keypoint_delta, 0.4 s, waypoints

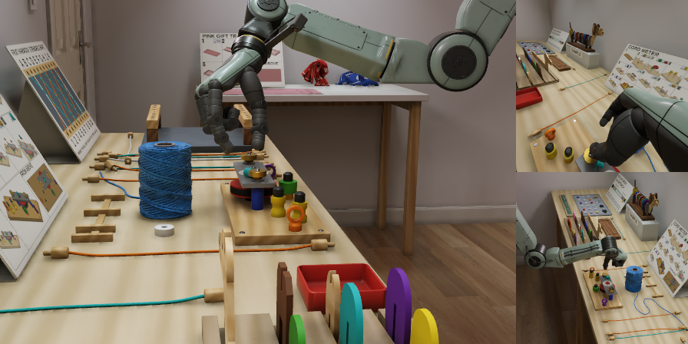R -25 188 1095, 23 91 -34, -82 0 -57, 22, tips 19 27 149, 20 85 150, 8 52 90, -14 48 80. Camera 318, 0 21 98, 100 -1 0

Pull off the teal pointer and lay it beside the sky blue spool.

R504519530508496498501496492t500499500i500501500m500500500r500500500
